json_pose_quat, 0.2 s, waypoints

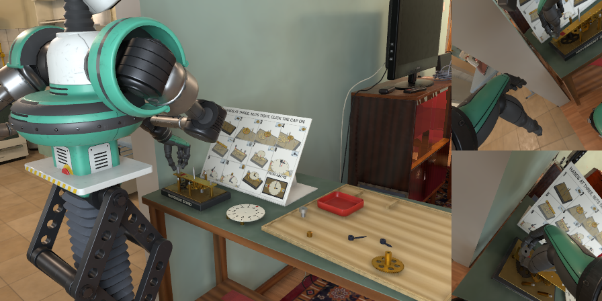R 411 200 919, 2 0 -100, 100 1 2, 16, tips 15 32 124, 24 63 126, 6 63 125, -9 40 62, -21 40 56. L 229 382 941, 0 1 -100, -100 0 0, 96, tips 15 12 123, 21 -106 124, 4 -106 125, -13 -107 122, -28 -104 102. Base. Camera -470 -890 1390, 69 66 -29, 68 -73 -5
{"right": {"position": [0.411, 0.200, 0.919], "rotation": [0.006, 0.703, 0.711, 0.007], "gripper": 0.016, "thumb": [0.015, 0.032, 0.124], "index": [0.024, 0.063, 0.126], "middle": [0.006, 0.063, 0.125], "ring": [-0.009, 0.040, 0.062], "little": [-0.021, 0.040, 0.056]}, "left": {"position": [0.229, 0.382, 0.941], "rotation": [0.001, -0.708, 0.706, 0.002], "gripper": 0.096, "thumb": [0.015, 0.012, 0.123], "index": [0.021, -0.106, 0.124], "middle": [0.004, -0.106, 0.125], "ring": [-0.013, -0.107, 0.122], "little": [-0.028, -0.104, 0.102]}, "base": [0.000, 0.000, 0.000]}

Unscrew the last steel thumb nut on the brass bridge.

{"right": {"position": [0.411, 0.199, 0.918], "rotation": [0.008, 0.642, 0.767, 0.003], "gripper": 0.001, "thumb": [0.017, 0.047, 0.119], "index": [0.022, 0.052, 0.123], "middle": [0.005, 0.055, 0.122], "ring": [-0.009, 0.040, 0.059], "little": [-0.021, 0.040, 0.054]}, "left": {"position": [0.229, 0.381, 0.941]}}
